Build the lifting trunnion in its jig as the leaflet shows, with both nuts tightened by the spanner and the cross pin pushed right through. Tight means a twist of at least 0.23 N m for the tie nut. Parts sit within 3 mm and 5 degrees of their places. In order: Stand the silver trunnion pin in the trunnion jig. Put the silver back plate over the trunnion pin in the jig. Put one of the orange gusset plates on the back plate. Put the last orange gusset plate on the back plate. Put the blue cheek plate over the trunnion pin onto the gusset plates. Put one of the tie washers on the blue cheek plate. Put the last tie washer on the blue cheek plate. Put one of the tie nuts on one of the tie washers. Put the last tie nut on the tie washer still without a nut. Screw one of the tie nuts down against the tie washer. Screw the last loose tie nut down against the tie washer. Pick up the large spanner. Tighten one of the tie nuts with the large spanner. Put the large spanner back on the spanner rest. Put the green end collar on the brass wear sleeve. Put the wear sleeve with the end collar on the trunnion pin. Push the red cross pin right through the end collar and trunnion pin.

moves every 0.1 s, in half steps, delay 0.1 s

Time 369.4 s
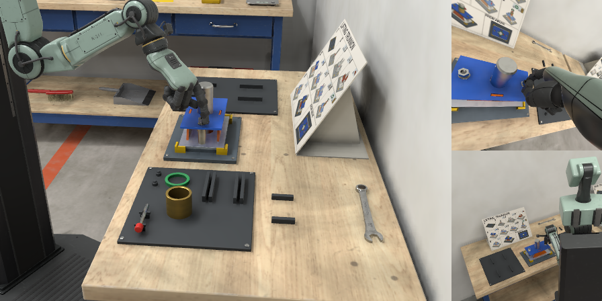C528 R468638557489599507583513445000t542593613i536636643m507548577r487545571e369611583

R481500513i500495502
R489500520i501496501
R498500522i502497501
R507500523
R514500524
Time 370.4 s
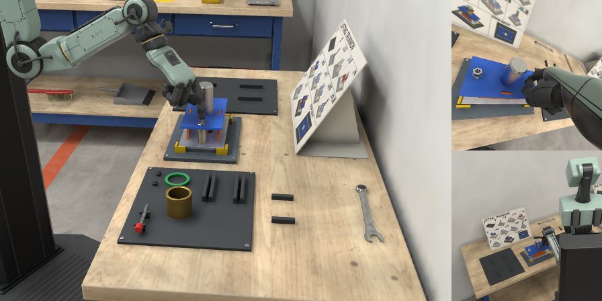C528 R469638563489599507583513445000t542593613i539627647m507548577r487545571e371611583

R509498476i499506498
R497500475i498506498
R486502479i497503499
R477502487i496501500
R474500494i496499501
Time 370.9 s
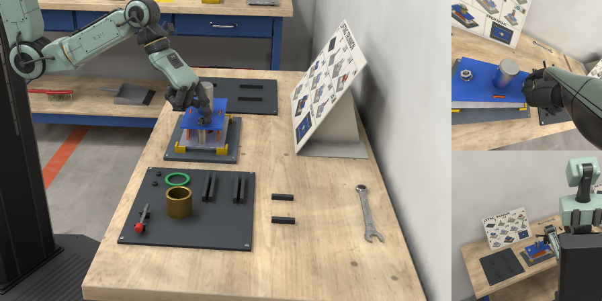C528 R469638558489599507583513445000t542593613i539636643m507548577r487545571e371611583

R475500503
R477500512
R485500519i501496501
R495500522
R507502523i502496501
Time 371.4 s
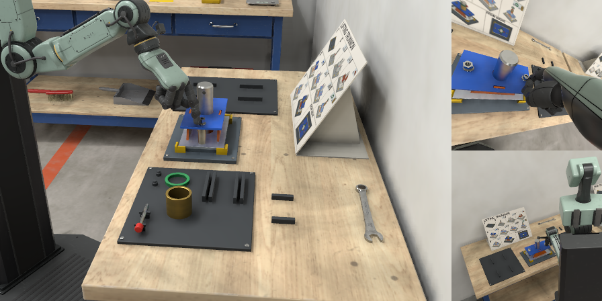C528 R464638560489599507582513444000t542593613i534634645m507548577r487545571e366612584

R515502523i503496501
R525502517i506496501
R531500510
R527498496i504503499
R520500485i503505499
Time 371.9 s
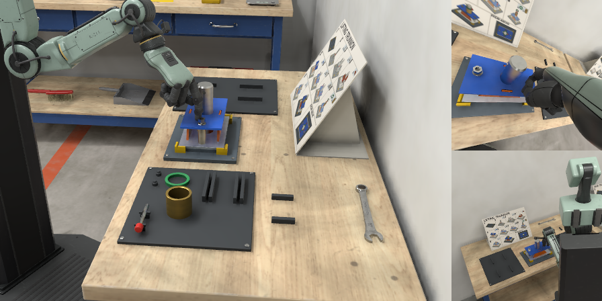C528 R468638564489599507582513445000t542593613i537626646m507548577r487545571e370611583

R512498479i501506498
R505498475
R497500475i499505498
R489500476i498503499
R480500484i497501500
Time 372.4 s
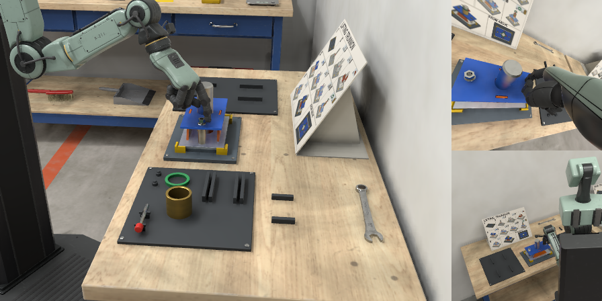C528 R470638559489599507583513446000t542593613i541634644m507548577r487545571e372611582

R474500491i496499501
R473500501i495498501
R478500511i496496502
R486502520i498495502
R495502525i501494503
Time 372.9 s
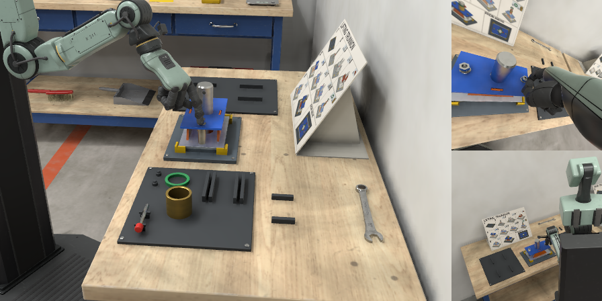C528 R465638558489599507582513445000t542593613i534636643m507548577r487545571e367612583

R505500525i501495502
R514498521
R522498518i506499500
R526498509i504502499
R527500496i505503499
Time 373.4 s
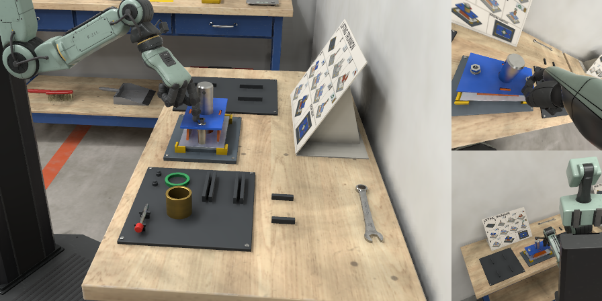C528 R467638564489599507582513444000t542593613i534625647m507548577r487545571e369611583

R523500485
R516500477i503507498
R507500475i500507498
R501500483i500508497
Ri499506498
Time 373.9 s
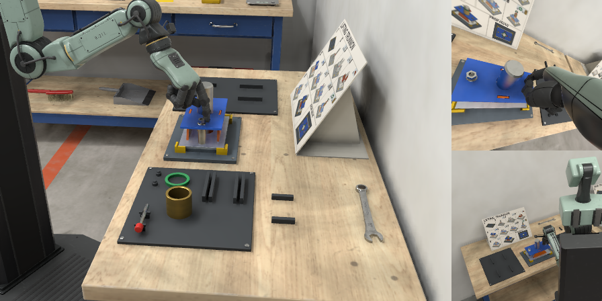C528 R471638560489599507583513446000t542593613i541631645m507548577r487545571e373611582

Ri498503499
Ri497501500
R498500499i496500500
R495500491i496499500
R489498486i497498501
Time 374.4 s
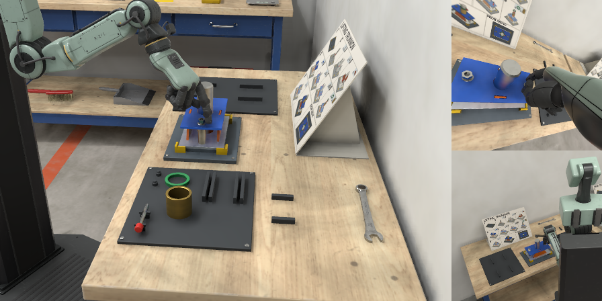C528 R471638559489599507583513445000t542593613i538636644m507548577r487545571e372611582

R483498489i499497501
R480500496i500496502
R478500505i500495502
R481498513
R488500521i501496501
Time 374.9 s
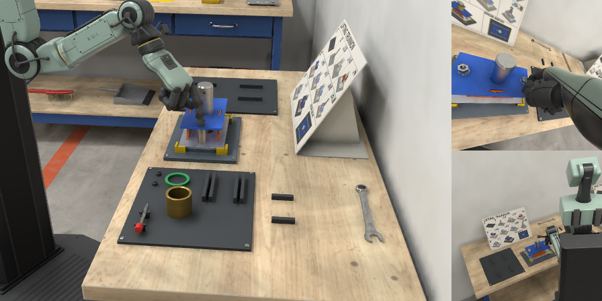C528 R466638557489599507582513445000t542593613i535634645m507548577r487545571e368611583

R495500525i503495501
R504500524i503497501
R514500521i504499500
R523500516i505501500
R526500506i503502499
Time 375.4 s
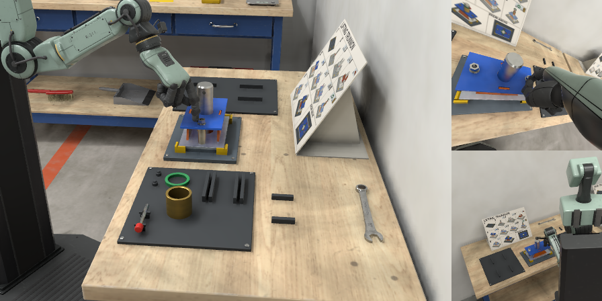C528 R466638563489599507582513444000t542593613i536626647m507548577r487545571e368611584

R522500495i502504499
R517500485i500505498
R512498479i499505498
R505500475i498504499
R495500475
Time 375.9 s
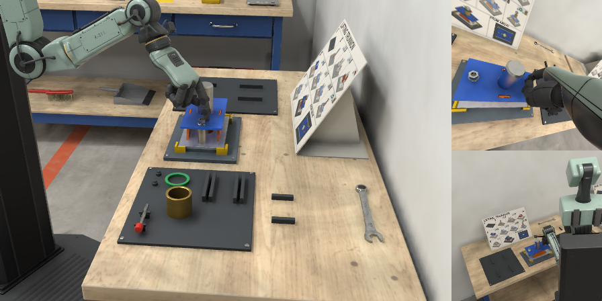C528 R471638561489599507583513446000t542593613i540631645m507548577r487545571e373611582

R485500480i497501500
R479502488i496498501
R477502497
R478502505i498496502
R481500513
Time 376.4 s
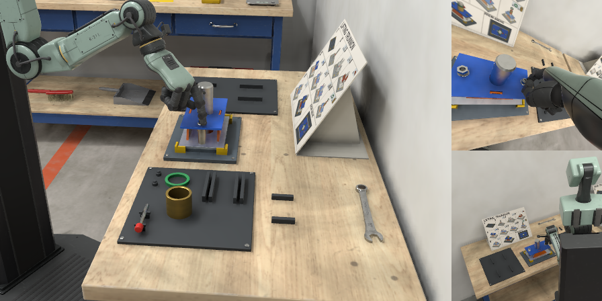C528 R467638557489599507582513445000t542593613i535635644m507548577r487545571e368611583

R488500518i501496501
R497500523i502497501
R505500525i503498500
R514500524
R523502519i504501500
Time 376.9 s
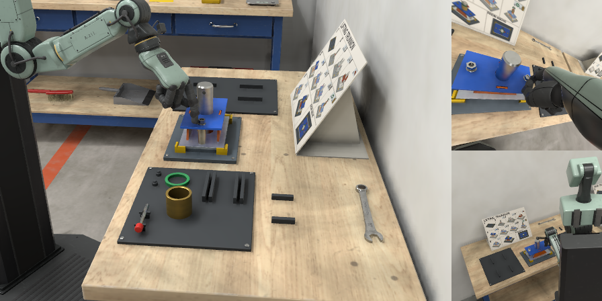C528 R464638562489599507582513444000t542593613i532628646m507548577r487545571e367612584

R526502509i505502499
R527500496
R524500486
R515500479i501506498
R505500475i499503499
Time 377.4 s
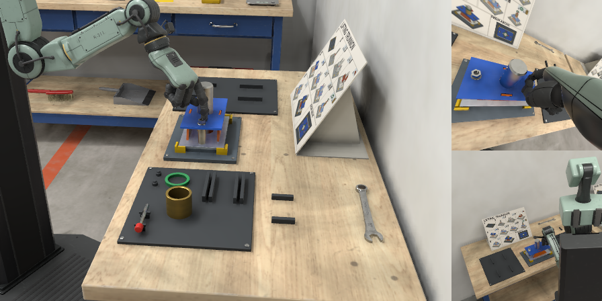C528 R471638562489599507583513445000t542593613i540629645m507548577r487545571e372611583

R493498477i498503499
R484498479i498501500
R477498487i497500501
R474500497
R477502507i497496502
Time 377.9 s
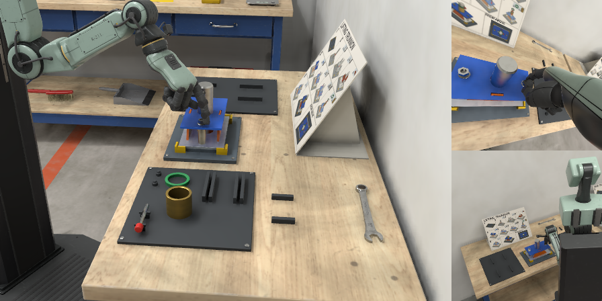C528 R468638557489599507583513445000t542593613i538637643m507548577r487545571e369611583

R482502516i499495502
R489502522i500493503
R498500524i502494502
R507498523i503496501
R514500524i503498500
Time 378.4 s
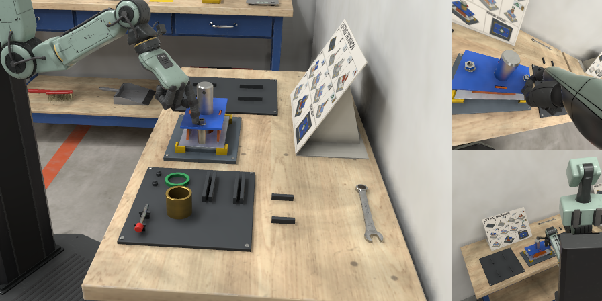C528 R464638561490599506582512444000t542593613i532630646m507548577r487545571e366612584

R523502519i504501500
R525502507i504502499
R523500493i504504499
R520500485
R512498479i500504499
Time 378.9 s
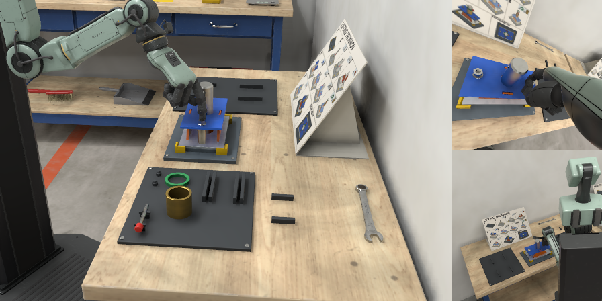C528 R470638563489599507583513445000t542593613i539630646m507548577r487545571e372611583

R503498477i499502499
R495498478i498502499
R485498480i497501500
R479500488i497498501
R475500495i497497501
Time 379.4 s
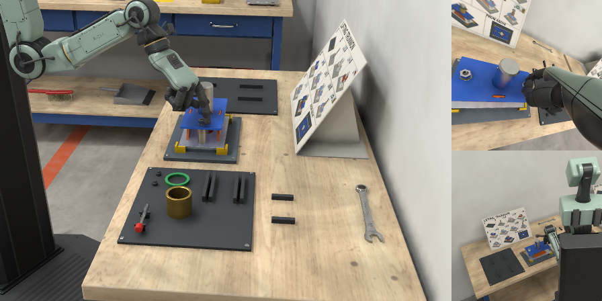C528 R469638558489599507583513445000t542593613i539637643m507548577r487545571e371611583

R476500504i497494502
R480498512i499495502
R486500520i500494502
R494502526
R505502525i502498500
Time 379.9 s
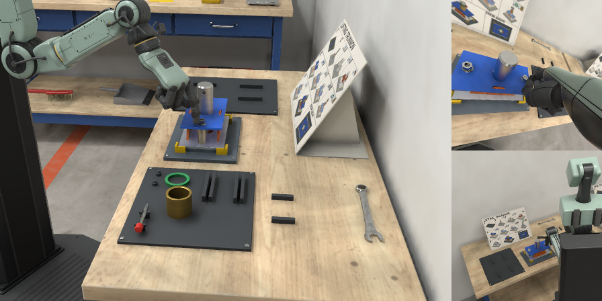C528 R464638560489599507582512444000t542593613i534630646m507548577r487545571e366612584

R514500521
R520500514i502502500
R522500505
R522500495i502506498
R523502485i501506498
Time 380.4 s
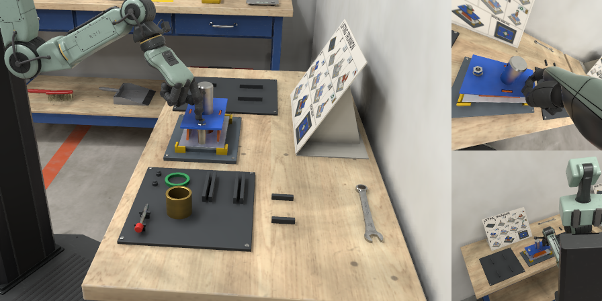C528 R468638564489599507582513445000t542593613i537626647m507548577r487545571e370611583

R518502478i500506498
R509502474i499508497
R496502473i498506498
R486500479i497503499
R479498488i498500500
